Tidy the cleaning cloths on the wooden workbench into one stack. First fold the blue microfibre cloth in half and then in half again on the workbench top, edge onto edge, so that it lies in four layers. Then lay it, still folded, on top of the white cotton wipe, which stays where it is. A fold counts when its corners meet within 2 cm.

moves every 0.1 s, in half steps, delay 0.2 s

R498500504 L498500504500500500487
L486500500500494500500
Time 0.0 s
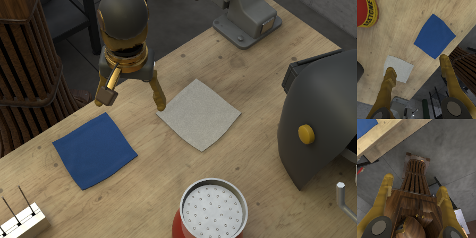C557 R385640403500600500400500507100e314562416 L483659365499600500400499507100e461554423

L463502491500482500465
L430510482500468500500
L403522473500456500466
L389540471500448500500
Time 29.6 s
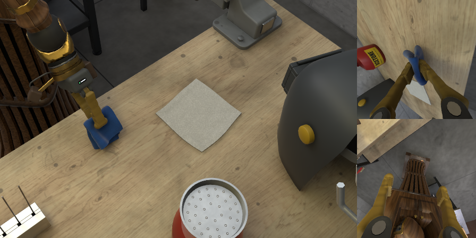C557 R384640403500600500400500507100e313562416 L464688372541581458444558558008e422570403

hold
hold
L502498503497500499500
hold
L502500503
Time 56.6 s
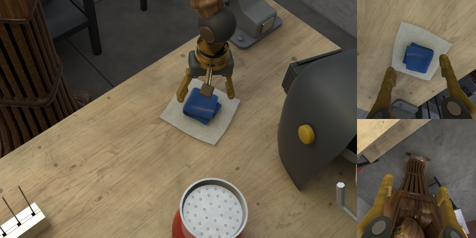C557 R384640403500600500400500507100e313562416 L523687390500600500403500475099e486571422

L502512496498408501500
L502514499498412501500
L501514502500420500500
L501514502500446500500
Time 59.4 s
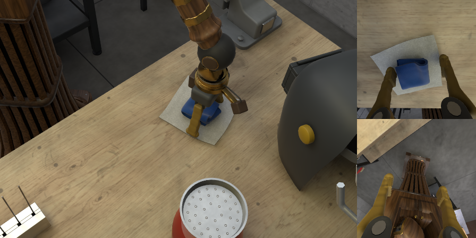C557 R384640403500600500400500507100e313562416 L524698385500600500446500416099e484582412

L505470511499488498500
L502462503499488498500
L501462497500486500500
hold
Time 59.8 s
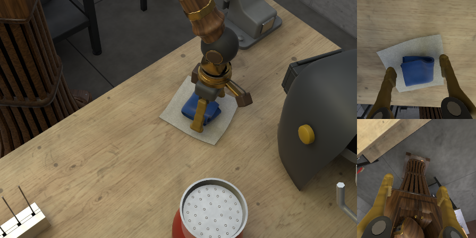C557 R384640403500600500400500507100e313562416 L525695387500600500453500412099e483579413

L501486502
L501496504500498500500
L501496504
hold
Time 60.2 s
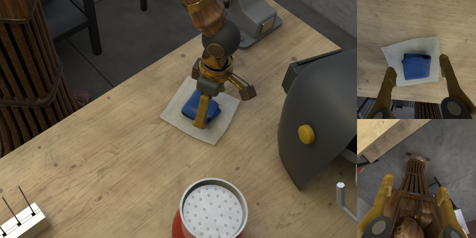C557 R384640403500600500400500507100e313562416 L525691386500600500457500410099e481578413

L501496504500504500500
L501494504500518500500
L501492504500536500500
L501486504500558500500e497510492
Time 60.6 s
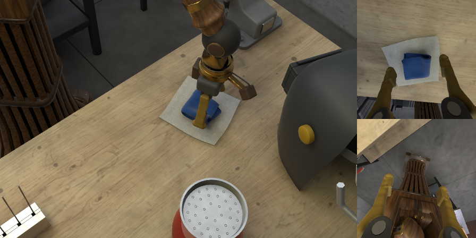C557 R384640403500600500400500507100e313562416 L525691386500600500455500411099e482577413

L500484507500574500500e502504499
L498482508499584498500e505502504
L498482511499588498500e508500509
L498484516500588500500e511502509
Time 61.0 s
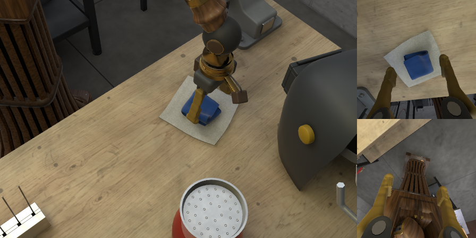C557 R384640403500600500400500507100e313562416 L524689387500600500422500437099e484575417

L498486516500588500500e513504508
L497494517500588500500
L495500518500588500500
L495504518500588500500
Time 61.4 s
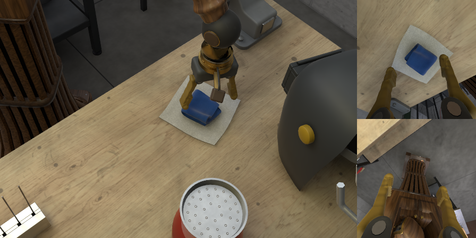C557 R384640403500600500400500507100e313562416 L524687389500600500401500487099e488572423

L497508517499588498500
L497510514499588498500
L499512510499584498500
L500512507500558500500
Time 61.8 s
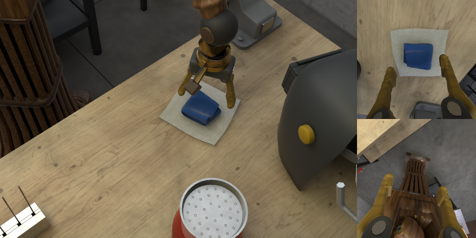C557 R384640403500600500400500507100e313562416 L523689391500600500409500542099e492572429

L500512507500530500500
L502508506
L501504504
L501502504
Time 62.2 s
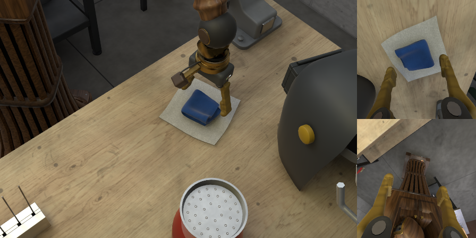C557 R384640403500600500400500507100e313562416 L523691391500600500423500564099e495574431

hold
hold
hold
L501510512500504500500
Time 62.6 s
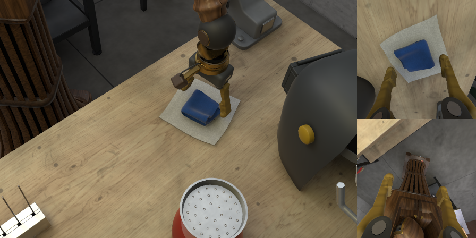C557 R384640403500600500400500507100e313562416 L523692391500600500423500564099e495575431

L502526518500506500500
L502536518
L502534511
L502526506
L501518504499500498496
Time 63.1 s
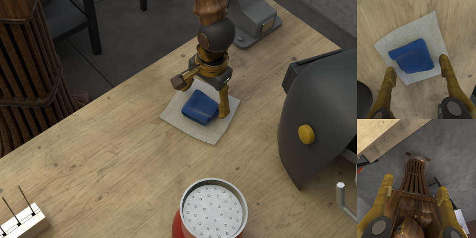C557 R384640403500600500400500507100e313562416 L523697393500600500425500566099e497579430

L500508507
L497502509500502500491
L498496511
L498492511500500500493
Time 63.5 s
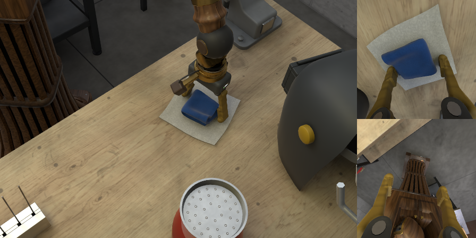C557 R384640403500600500400500507100e313562416 L523700394500600500425500566091e498580429

L501488512500494500500
L501486512500488500495
L502486513500484500500
L503488515500480500495
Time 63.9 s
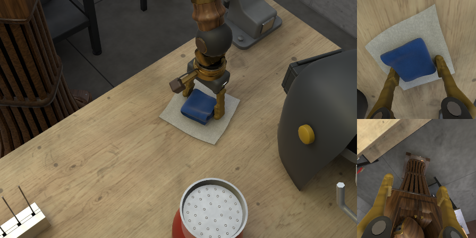C557 R384640403500600500400500507100e313562416 L523699395500600500424500565078e498579430

L504490514499478498500
L504492514500476500496
L503494515500474500500
L503496515500474500497
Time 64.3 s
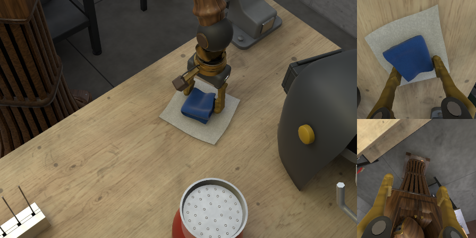C557 R384640403500600500400500507100e313562416 L523698397500600499417500555069e497578431

L502498513500480500500
L501498509500486500504
L503498505
L505496504500500500511
